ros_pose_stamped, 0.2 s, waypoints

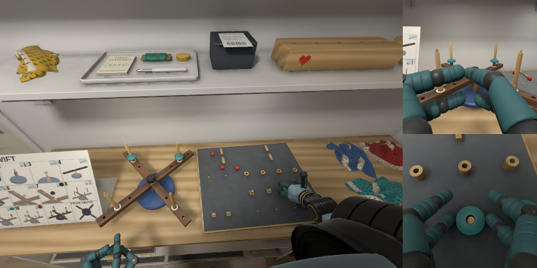R 291 -526 36, 66 -31 -68, -42 -91 -1, 42, tips 19 -29 131, 19 29 131, -19 29 131, -19 -29 131. L 319 134 193, 89 -43 16, -43 -90 0, 0, tips 1 0 133, 19 -13 105, -19 -13 106, -19 13 105. Base. Head -24 46. Camera 123 -34 724, 64 -28 -72, -41 -91 0
right_pose: {position: {x: 0.2910, y: -0.5257, z: 0.0360}, orientation: {x: 0.895, y: -0.201, z: 0.389, w: 0.084}}
right_gripper: {position: 0.0416}
right_thumb: {thumb_x: 0.0186, thumb_y: -0.0286, thumb_z: 0.1313}
right_index: {index_x: 0.0186, index_y: 0.0291, index_z: 0.1309}
right_middle: {middle_x: -0.0186, middle_y: 0.0295, middle_z: 0.1313}
right_ring: {ring_x: -0.0186, ring_y: -0.0289, ring_z: 0.1307}
left_pose: {position: {x: 0.3188, y: 0.1341, z: 0.1929}, orientation: {x: 0.632, y: -0.142, z: 0.743, w: 0.170}}
left_gripper: {position: 0.0000}
left_thumb: {thumb_x: 0.0009, thumb_y: -0.0005, thumb_z: 0.1325}
left_index: {index_x: 0.0186, index_y: -0.0127, index_z: 0.1053}
left_middle: {middle_x: -0.0186, middle_y: -0.0127, middle_z: 0.1060}
left_ring: {ring_x: -0.0186, ring_y: 0.0127, ring_z: 0.1054}
base: {forward: 0.0000, left: 0.0000, turn_left: 0.000}
head: {pan: -0.420, tilt: 0.799}

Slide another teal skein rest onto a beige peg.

right_gripper: {position: 0.0364}
right_thumb: {thumb_x: 0.0186, thumb_y: -0.0236, thumb_z: 0.1313}
right_index: {index_x: 0.0186, index_y: 0.0241, index_z: 0.1309}
right_middle: {middle_x: -0.0186, middle_y: 0.0245, middle_z: 0.1313}
right_ring: {ring_x: -0.0186, ring_y: -0.0248, ring_z: 0.1307}
left_pose: {position: {x: 0.3188, y: 0.1340, z: 0.1929}, orientation: {x: 0.632, y: -0.142, z: 0.743, w: 0.170}}
left_gripper: {position: 0.0004}
left_thumb: {thumb_x: 0.0008, thumb_y: -0.0005, thumb_z: 0.1325}
left_index: {index_x: 0.0186, index_y: -0.0128, index_z: 0.1052}
left_ring: {ring_x: -0.0186, ring_y: 0.0131, ring_z: 0.1056}
